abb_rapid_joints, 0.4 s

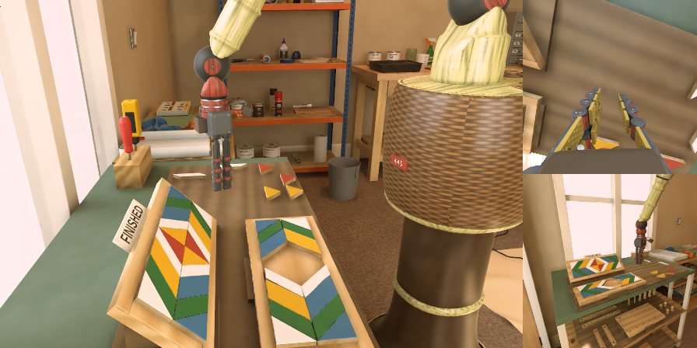R joints 13 37 36 74 0 32 -19, 636 -133 75, 0 0 -100, 11 -99 0, 29. Torso joints 373. Base. Camera 837 759 445, -31 -88 -37, -94 34 -1
MoveAbsJ [12.6,37.3,36.5,74.3,0.4,31.7,-19.3], vmax, fine, tool0;
g_MoveTo 29.3;
Set_torso [373.2];
Set_base [0.0,0.0,0.0];

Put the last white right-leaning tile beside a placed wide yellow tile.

MoveAbsJ [20.8,44.2,31.9,66.0,0.1,37.7,-17.1], vmax, fine, tool0;
Set_base [0.1,0.1,0.0];
